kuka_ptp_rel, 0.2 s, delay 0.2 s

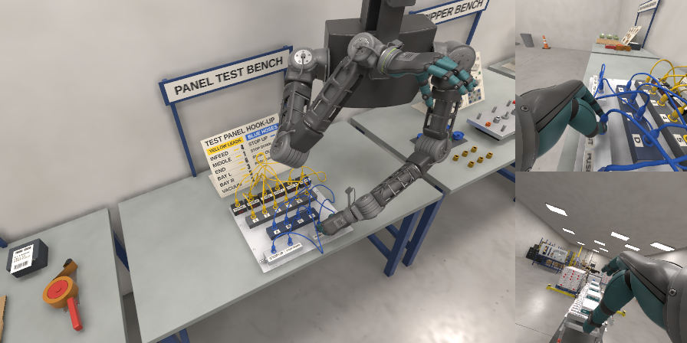R joints 59 12 -35 133 28 -82 47, 439 58 738, 47 60 -65, 63 28 72, 96, tips 15 -12 123, 21 106 124, 4 106 125, -13 107 122. L joints 11 5 -55 76 52 -40 -2, 310 -184 82, -44 -44 -78, -71 71 0, 2, tips 11 -34 124, 16 -57 126, 7 -46 62, -10 -44 55. Torso joints 565. Base. Camera 1085 -291 1109, -73 -11 -68, -7 99 -9

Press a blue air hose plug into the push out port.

L: PTP_REL {A1 1.51, A2 -1.19, A3 0.17, A4 -0.72, A5 -2.17, A6 -4.91, A7 5.17}
L: GRIP(0.0)
